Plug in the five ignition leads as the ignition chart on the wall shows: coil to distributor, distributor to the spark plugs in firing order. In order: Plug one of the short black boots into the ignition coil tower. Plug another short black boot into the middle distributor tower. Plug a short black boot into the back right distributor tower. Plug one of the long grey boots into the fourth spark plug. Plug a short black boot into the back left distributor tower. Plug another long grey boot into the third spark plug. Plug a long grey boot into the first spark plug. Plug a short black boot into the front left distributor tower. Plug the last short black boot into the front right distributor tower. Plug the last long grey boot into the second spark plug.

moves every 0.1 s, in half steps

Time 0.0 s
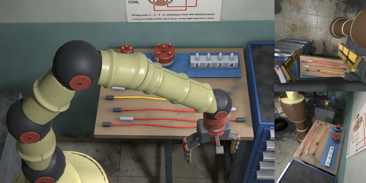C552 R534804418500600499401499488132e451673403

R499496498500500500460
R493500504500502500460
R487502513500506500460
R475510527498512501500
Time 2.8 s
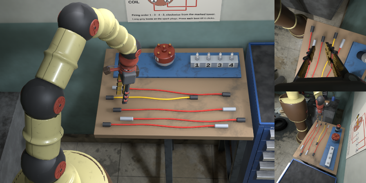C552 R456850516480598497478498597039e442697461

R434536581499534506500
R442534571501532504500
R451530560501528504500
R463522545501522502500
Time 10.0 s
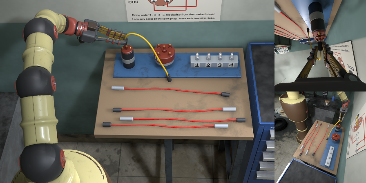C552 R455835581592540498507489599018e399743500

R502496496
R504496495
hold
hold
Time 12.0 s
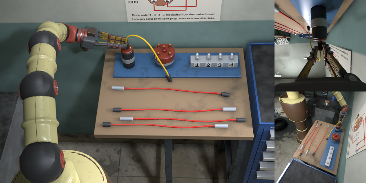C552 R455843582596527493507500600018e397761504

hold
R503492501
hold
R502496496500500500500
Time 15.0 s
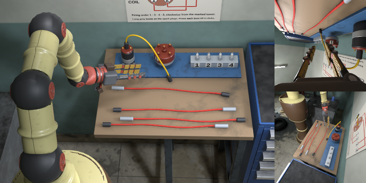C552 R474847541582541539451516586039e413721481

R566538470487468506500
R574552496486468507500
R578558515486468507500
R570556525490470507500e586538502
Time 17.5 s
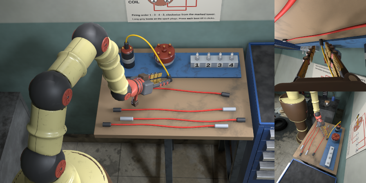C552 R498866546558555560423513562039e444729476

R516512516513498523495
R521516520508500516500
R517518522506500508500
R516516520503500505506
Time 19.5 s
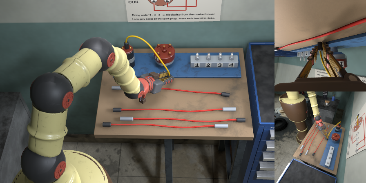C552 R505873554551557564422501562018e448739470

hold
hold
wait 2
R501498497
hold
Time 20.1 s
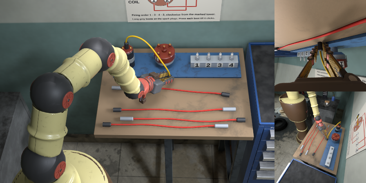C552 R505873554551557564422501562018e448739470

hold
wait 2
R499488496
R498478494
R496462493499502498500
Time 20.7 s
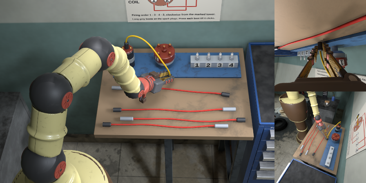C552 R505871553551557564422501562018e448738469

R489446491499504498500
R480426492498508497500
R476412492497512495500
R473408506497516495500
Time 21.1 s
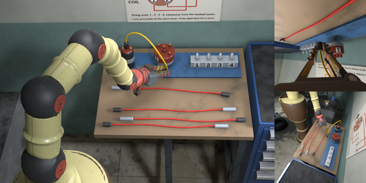C552 R501856552557557559426504567018e442727467

R474412522497516495500
R477418542495516496500
R482424556495514496500
R484432566497508499500
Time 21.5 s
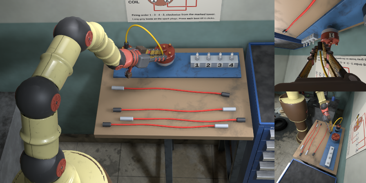C552 R497841561564557551433508574018e434716469

R487440569499502503500
R494456562502496506500
R502472549504490509500
R510490532507488510500
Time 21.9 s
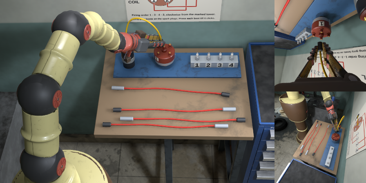C552 R497833574559560554430504572018e433713471

R512500521506490508500
R509506510503492505500
R504502507502494503500
R500500500
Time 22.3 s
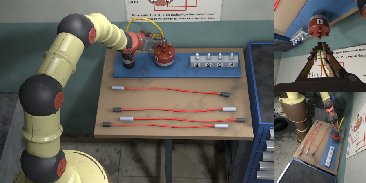C552 R499835576554561558427499568018e436715471

hold
hold
R498496497
hold
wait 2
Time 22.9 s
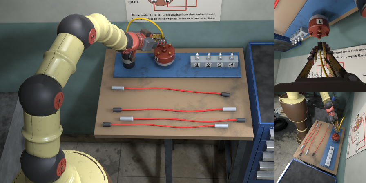C552 R499835577554561558427499568018e436715470

hold
R496496498
hold
R496496498
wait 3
R499500496
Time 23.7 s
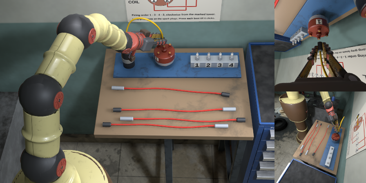C552 R499835577554561558427499568018e436715471

R501508494
R503514493499500503500
R501518494
R499518496
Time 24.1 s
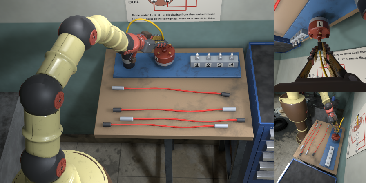C552 R499838576553562558427499568018e437717471

R498518494
R497516492
R495520489
R495522489
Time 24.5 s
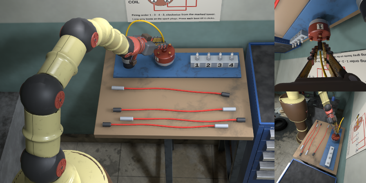C552 R500841576554560559427498568018e437720472

R493522490
R493522490
R493518490
R494508492
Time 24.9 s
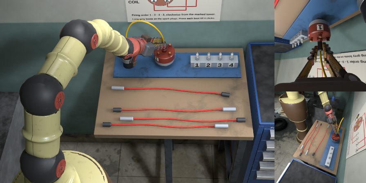C552 R500842576554560559427498568018e437722472

R494494494
R495490496
hold
hold
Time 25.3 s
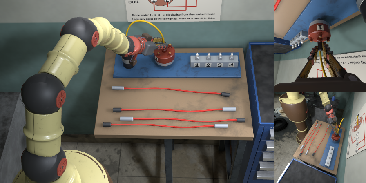C552 R500842577553562558427499568018e437720472

R497494495
hold
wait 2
R497494495500500500515
R497494495500500500509
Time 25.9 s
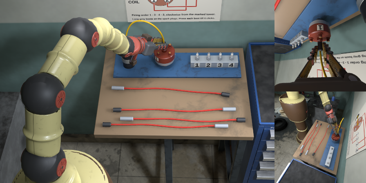C552 R500842577553562558427499568018e437720472

hold
hold
hold
hold
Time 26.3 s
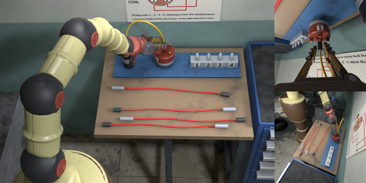C552 R499841576553562558427499568027e437720472

hold
hold
hold
hold
R493488493
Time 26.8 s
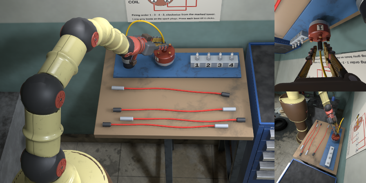C552 R500842576553562558427499568027e437720472

R487482487
R482474481499500498500
R482472473496498498500
R490472471491494497500
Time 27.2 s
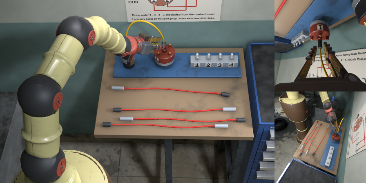C552 R497838573553562558427500568027e435716469

R500482468483492497500
R514494464477488494500
R526504463470484491513
R532508462467482491500
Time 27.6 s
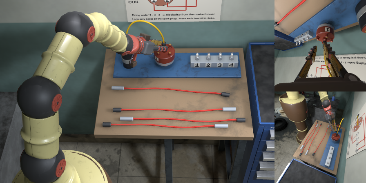C552 R499836567551568552421513560027e438710468

R533510463466482492500
R533510463464484490500
R533510463464484490500
R531510464464482490500
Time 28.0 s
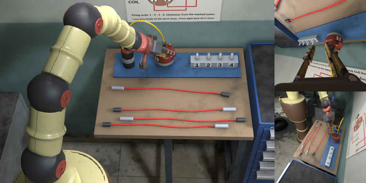C552 R507839560550577540416531544040e443705472

R531510464464482490500
R531510464464482490500
R531510464464482490500
R533508466466482489500
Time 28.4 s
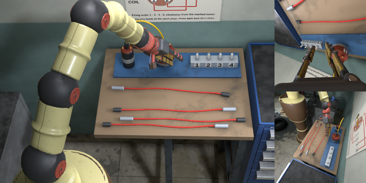C552 R514842554551582527414545523040e448704475

R531508464466482489500
R533506466466482489500
R531508464467480491500
R531510464469478494500
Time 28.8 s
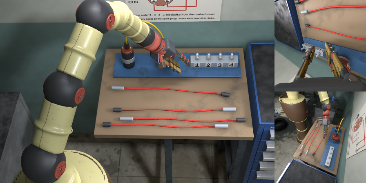C552 R521844547553583514416554499040e451707476

R531510464472476497500
R533510466476472500500
R533510470481468503500
R534512475482466505500
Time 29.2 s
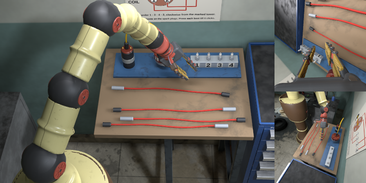C552 R528847541551586509419551473040e457708475

R537512480481466508500
R539510486481464508500
R541510489481464508500
R543512488483464507500
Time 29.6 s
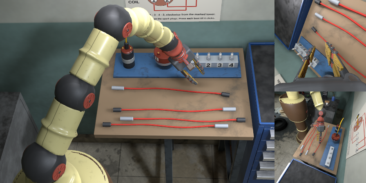C552 R536850538544590509426541447040e464711473

R542512486483464507500
R543510488481464508500
R543510488481466508500
R542510491483466507500
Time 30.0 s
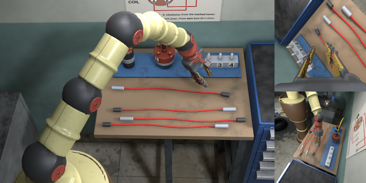C552 R545854536536593507440529426040e472717471

R542512486483464507500
R542510486481464508500
R543510485481464508500
R543512488483464507500
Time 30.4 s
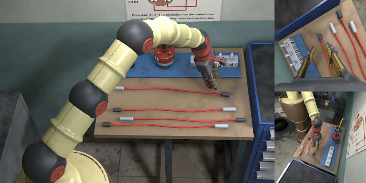C552 R555857534529596502459515410040e478725471

R543512488483466507500
R537510490484470506500
R530508492486474505500
R520504491491480504500
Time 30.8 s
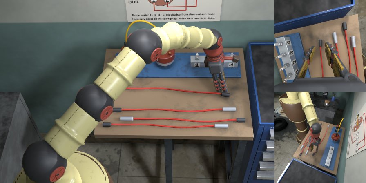C552 R563860533524597497480502402040e484735471

R513500494494488502500
hold
R499498498499498498500
R496496498
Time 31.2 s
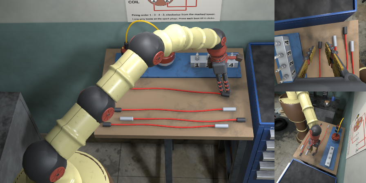C552 R565861532523597496486499401040e485738471

hold
hold
hold
R498506497500504500492
R498518497501506502500
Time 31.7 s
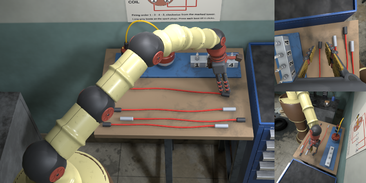C552 R564861532523597495485499401040e485738471

R497536499501510502500
R498544501502514499500
R497544499502512499500
R496534498502508499500
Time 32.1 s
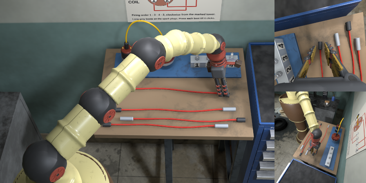C552 R564871533522597494477499403032e486746473

R498522497
R495514496
hold
hold
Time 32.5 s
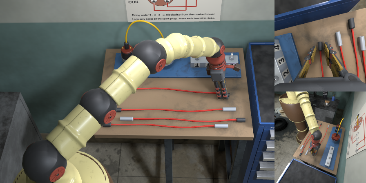C552 R564875533522597494475500403032e487749474

R498496497
R498496497500500500468
hold
hold
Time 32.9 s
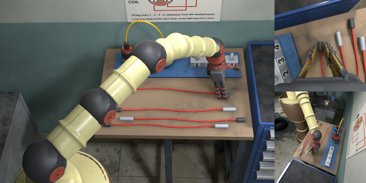C552 R564875533522597494475500403030e487749474

hold
hold
hold
hold
